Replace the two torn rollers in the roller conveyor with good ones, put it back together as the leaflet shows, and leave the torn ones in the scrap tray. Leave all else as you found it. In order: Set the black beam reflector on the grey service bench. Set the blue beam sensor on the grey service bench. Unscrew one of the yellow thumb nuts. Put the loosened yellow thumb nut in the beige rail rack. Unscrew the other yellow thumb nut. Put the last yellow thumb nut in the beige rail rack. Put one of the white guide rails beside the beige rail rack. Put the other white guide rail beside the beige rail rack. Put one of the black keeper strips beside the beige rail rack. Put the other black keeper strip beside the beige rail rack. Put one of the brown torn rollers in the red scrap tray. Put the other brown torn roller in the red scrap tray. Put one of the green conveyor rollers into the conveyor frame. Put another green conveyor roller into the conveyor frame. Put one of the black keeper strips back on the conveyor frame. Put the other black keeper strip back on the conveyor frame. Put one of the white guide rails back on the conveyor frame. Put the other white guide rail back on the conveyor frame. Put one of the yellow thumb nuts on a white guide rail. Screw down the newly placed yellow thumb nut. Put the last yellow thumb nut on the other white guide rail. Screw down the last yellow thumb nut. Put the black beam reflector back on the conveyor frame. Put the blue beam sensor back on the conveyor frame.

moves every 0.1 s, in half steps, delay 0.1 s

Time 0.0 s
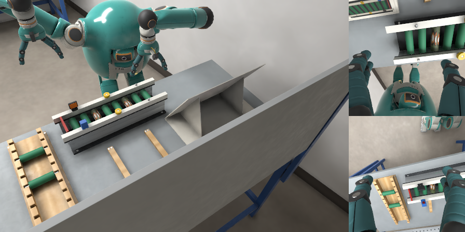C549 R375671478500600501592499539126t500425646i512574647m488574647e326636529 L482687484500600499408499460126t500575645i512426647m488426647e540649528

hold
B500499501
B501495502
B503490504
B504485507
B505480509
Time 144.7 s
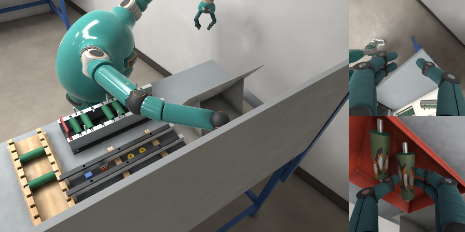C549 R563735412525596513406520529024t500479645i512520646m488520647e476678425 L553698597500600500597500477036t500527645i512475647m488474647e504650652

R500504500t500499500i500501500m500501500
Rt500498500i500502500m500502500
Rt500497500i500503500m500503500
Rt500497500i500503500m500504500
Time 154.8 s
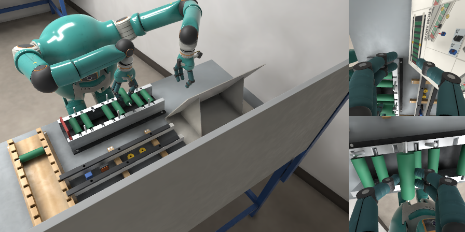C549 R457710467491599494415490448024t500479645i512520646m488520646e399658430 L521698480500600500554500416036t500527645i512475647m488474647e525650553

R501510504
hold
hold
R501522502
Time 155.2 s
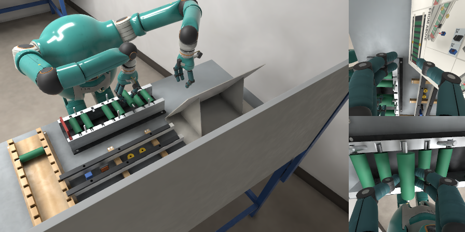C549 R458714469492600495417490445024t500479645i512520646m488520646e401660430 L521698479500600500554500416036t500527645i512475647m488474647e525650553

R500544504497500499500
R500542504
R501530502
R500526500
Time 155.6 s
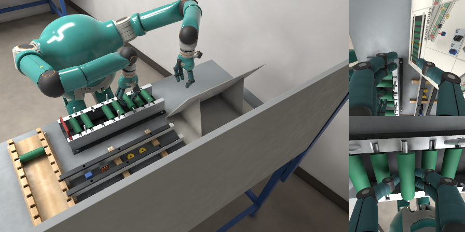C549 R459721470492599494417490445024t500479645i512520646m488520646e402663430 L521698479500600500554500416036t500527645i512475647m488474647e525650553

R500524500t500516494i500487496m500489497
R500514500t500506498i500496499m500496499
R500504500t500499500i500501500m500501500
Rt500498500i500502500m500502500
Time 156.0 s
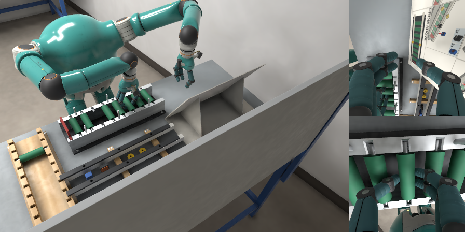C549 R459726470492599494417490445024t500479645i512521647m488521646e403666429 L521698479500600500554500416036t500527645i512475647m488474647e525650553

Rt500497500i500502500m500502500
Rt500498500
hold
hold
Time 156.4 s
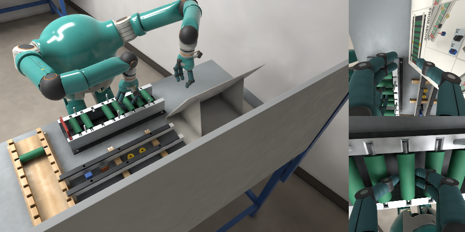C549 R458726470492600494417490445029t500477645i512523647m488523646e403666429 L521698479500600500554500416036t500527645i512475647m488474647e525650553

Rt500498500
hold
hold
hold
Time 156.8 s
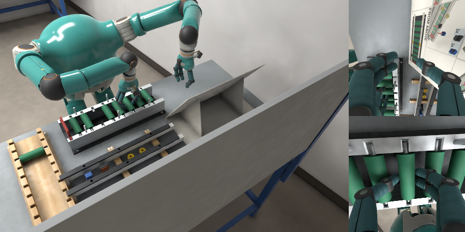C549 R458726470492600494417490445029t500477645i512523647m488523646e403666429 L521698479500600500554500416036t500527645i512475647m488474647e525650553

R500478500t500497501
R497452499500502500500t500493501i500504500m500503500
R485430488500508500500m500504500
R468424476500516500500t500497500i500504500e462452489
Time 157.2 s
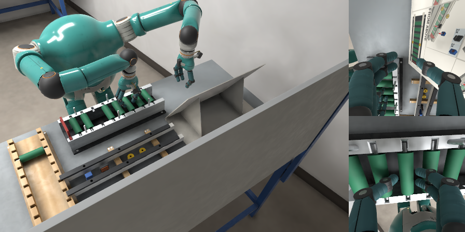C549 R458721470493600494417490445033t500474645i512524647m488524646e402663429 L521698479500600500554500416036t500527645i512475647m488474647e525650553

R442434458499530498500
R422452444499540496500m500501500
R410470435499544496500m500501500
R407482432499546496500
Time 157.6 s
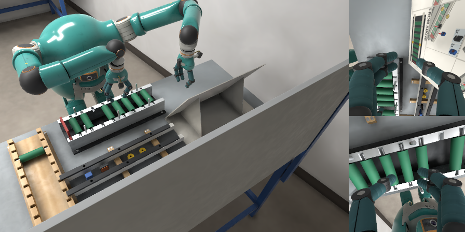C549 R444706459494600495406492468040t500471645i512528647m488527647e382654421 L521698479500600500554500416036t500527645i512474647m488474647e525650553

R407492432500546496500
R407498434500546496500e381498478
R407504432499548498500e378500488
R407508432499548498500e379508496
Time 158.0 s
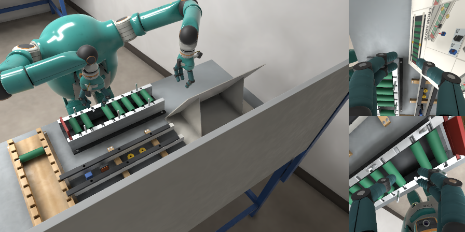C549 R423704444496600496400496503040t500471645i512528647m488528647e355654415 L521698479500600500554500416036t500527645i512475647m488474647e525650553

R407512432501546497500e380516504
R407514432501546497500e384514515
R407516434499546498500
R407520434499546498500
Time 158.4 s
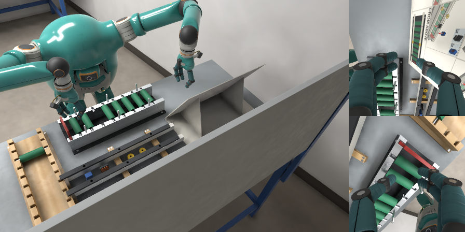C549 R403707429498600498408499538040t500471645i512528647m488528647e328658418 L521698479500600500554500416036t500527645i512475647m488474647e525650553

R409524433499546498500
R409526433502546499500
R410530435502546499500
R415536438499542498500
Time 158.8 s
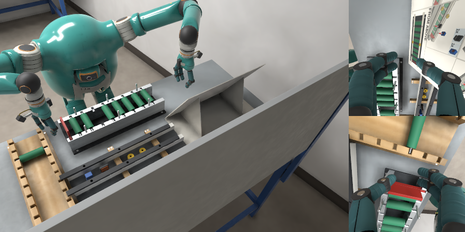C549 R385712417499600499424499565040t500471645i512528647m488528647e312661425 L521698479500600500554500416036t500527645i512474647m488474647e525650553

R431538453499534498500
R451536467500524500500
R477524483500512500500
hold
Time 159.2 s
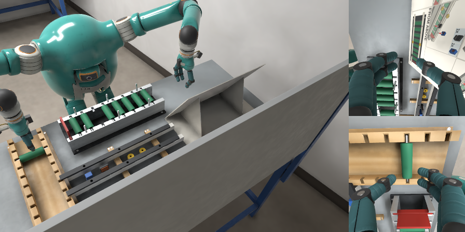C549 R370720406500600500443500582040t500471645i512528647m488528647e300662433 L521698479500600500554500416036t500527645i512474647m488474647e525650553

R500500500
hold
R500504500
R497530499
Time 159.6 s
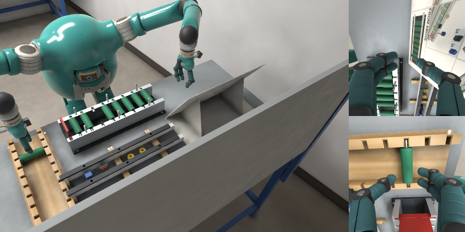C549 R369721405500600500445500583040t500471645i512528647m488528647e300662434 L521698479500600500554500416036t500527645i512474647m488474647e525650553

R495556498
R495558498
R497548499t500504500i500495500m500496500
R500530500t500511500i500489500m500489500
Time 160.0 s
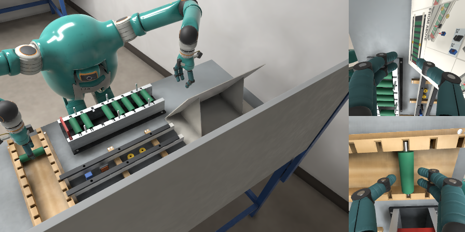C549 R368732405500600500445500583040t500471645i512528647m488528647e299664433 L521698479500600500554500416036t500527645i512475647m488474647e525650553

R500514500t500505499i500495499m500496499
Rt500502500i500497500m500498500
R500502500t500504499i500496499m500497499
Rt500513496i500489497m500490497
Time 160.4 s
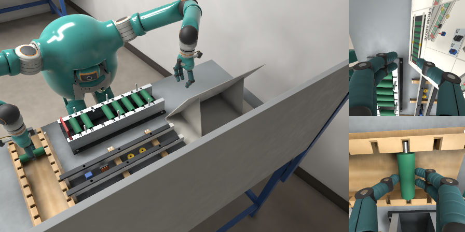C549 R368734405500600500445500583028t500477645i512522647m488522646e300665433 L521698479500600500554500416036t500527645i512474647m488474647e525650553

Rt500520492i500484494m500484495
Rt500521492i500482494m500484495
Rt500520492i500483494
R500496500
R500476500
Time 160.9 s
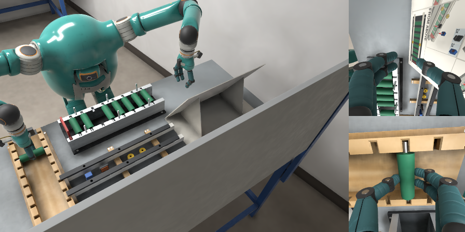C549 R368735405500600500445500583024t500479645i512520646m488520646e300665433 L521698479500600500554500416036t500527645i512475647m488474647e525650553

R503452501500498500500
R515430512499488503500
R532416524499476503500
R558420542499458503500e539484473
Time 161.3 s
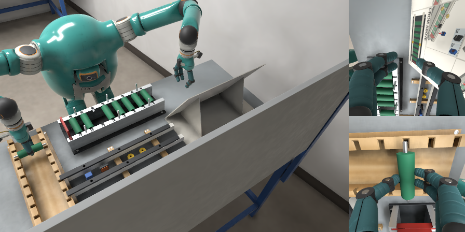C549 R370725406500600500441500581024t500479645i512520646m488520646e300663433 L521698479500600500554500416036t500527645i512474647m488474647e525650553

R578432556500442504500e559482459
R590444565500432504500e578482452
R594456570500430504500e595480452
R597468573500428506500e609480453
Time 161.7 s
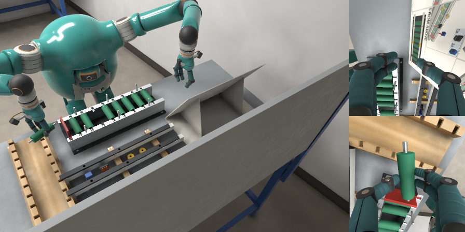C549 R385710417498600498414499551024t500479645i512520646m488520646e312660425 L521698479500600500554500416036t500527645i512474647m488474647e525650553

R600478574502426506500e621484459
R602488573502424506500e627488468
R600498574502424506500e633494479
R597516573503426508500e632502487
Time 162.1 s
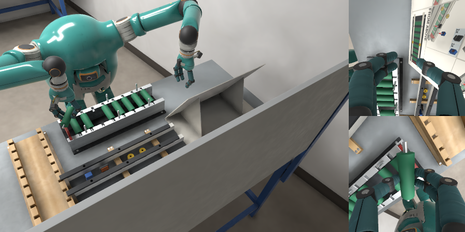C549 R407705433494600496400494497024t500479645i512520646m488520646e338656416 L521698479500600500554500416036t500527645i512475647m488474647e525650553

R591534567504432505500e623512497
R566550550503452503500
R536558529501472502500
R515538512500486500500
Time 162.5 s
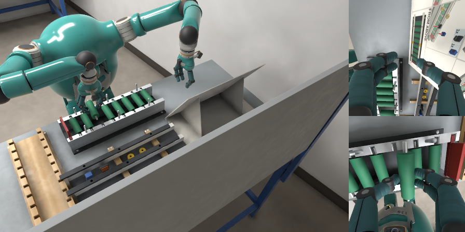C549 R425711448491599495414490450024t500479645i512520646m488520646e365658415 L521698480500600500554500416036t500527645i512475647m488474647e525650553

R503512503
hold
hold
R500516500502502499500
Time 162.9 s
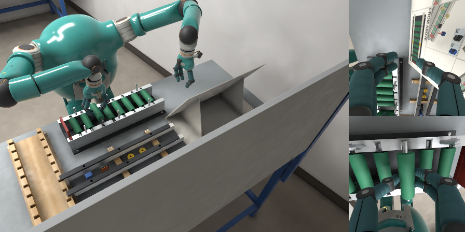C549 R427716449492599494417490445024t500479645i512520646m488520646e368661414 L521698479500600500554500416036t500527645i512475647m488474647e525650553

R500534500503502501500
R500534500
R500524500
R500522500
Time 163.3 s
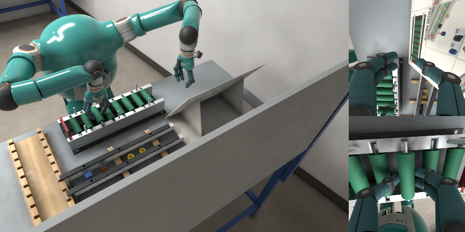C549 R427722449491599495417490445024t500479645i512520646m488520646e368664414 L521698479500600500554500416036t500527645i512475647m488474647e525650553

R500522500t500515494i500488496m500488496
R500514500t500505498i500496499m500496499
Rt500499500i500501500m500501500
Rt500498500i500502500m500502500
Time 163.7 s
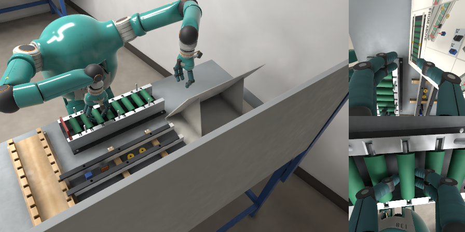C549 R427726449491599495417490445025t500478645i512521646m488521646e369666413 L521698479500600500554500416036t500527645i512475647m488474647e525650553

Rt500498500i500502500m500502500
hold
hold
hold
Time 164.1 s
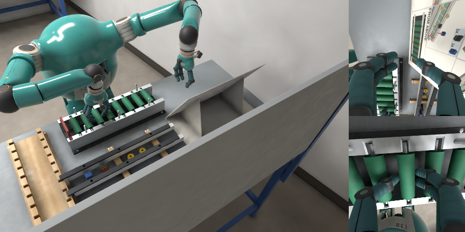C549 R427726449491600495417490445028t500477645i512523646m488523646e368666413 L521698479500600500554500416036t500527645i512475647m488474647e525650553

R500476500t500498500
R501450497500498500500
R510442488502488499500t500499500
R521450471503476501500
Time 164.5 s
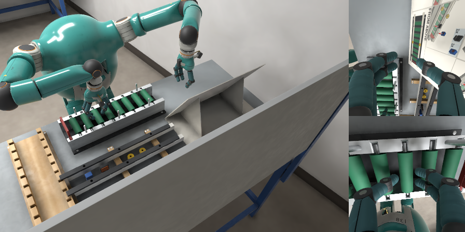C549 R428719448492600495418491444030t500476645i512523646m488523646e368664414 L521698479500600500554500416036t500527645i512474647m488474647e525650553

R540470442502452499500i500501500e507498502
R557490417504430499500t500500501m500501500e517512500
R566506403504420499500e523522498
R569512400503416497500
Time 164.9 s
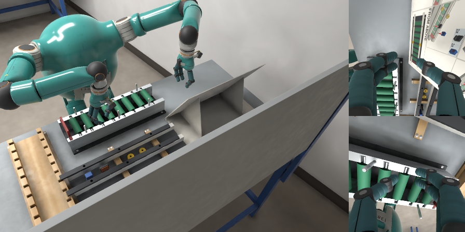C549 R438713434494600496447493416031t500475645i512524646m488524646e370663414 L521698479500600500554500416036t500527645i512474647m488474647e525650553

R569518400501414497500
R569516400499414496500t500499500
R568518402499416496500
R566520407497420497500
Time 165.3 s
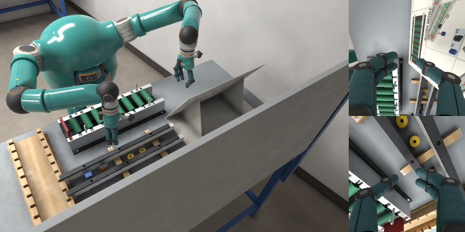C549 R455717410499600496516496401032t500475646i512524646m488524646e382670416 L521698479500600500554500416036t500527645i512475647m488474647e525651553

R559518416497428497500
R547514431497442497500
R528508460497466497500
R512502487497486499500
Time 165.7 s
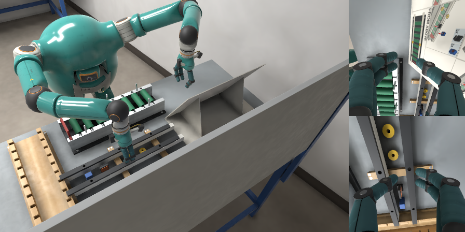C549 R465720396503600496553495415032t500475646i512524646m488524646e391673420 L521698479500600500554500416036t500527645i512475647m488474647e525651553

hold
R500500500
R500504500
R500520500
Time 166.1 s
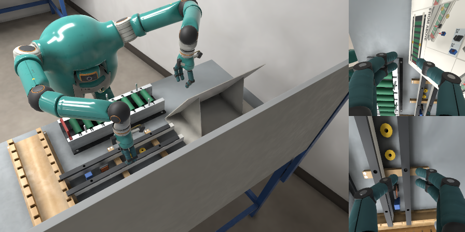C549 R465720396503600495556494417032t500475646i512524646m488524646e393673421 L521698479500600500554500416036t500527645i512475647m488474647e525651553

R498536501
R498544501
R500542500t500504500i500497500m500497500
R500532500t500505500i500490500m500490500
